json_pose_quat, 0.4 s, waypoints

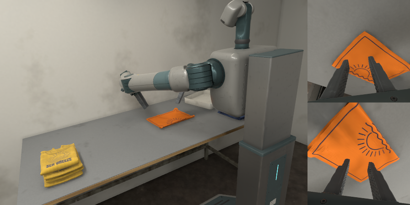R 585 7 123, 9 45 -89, -69 67 27, 43. L 682 226 114, -42 -32 -85, 74 -66 -12, 45. Base. Camera -636 835 665, 84 -43 -34, -48 -87 -8
{"right": {"position": [0.585, 0.007, 0.123], "rotation": [0.125, -0.352, 0.906, 0.197], "gripper": 0.043}, "left": {"position": [0.682, 0.226, 0.114], "rotation": [0.057, 0.870, 0.410, -0.269], "gripper": 0.045}, "base": [0.000, 0.000, 0.000]}

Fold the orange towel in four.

{"right": {"position": [0.548, 0.078, 0.133], "rotation": [0.128, -0.221, 0.960, 0.118]}, "left": {"position": [0.678, 0.220, 0.125], "rotation": [0.036, 0.942, 0.253, -0.215], "gripper": 0.043}}
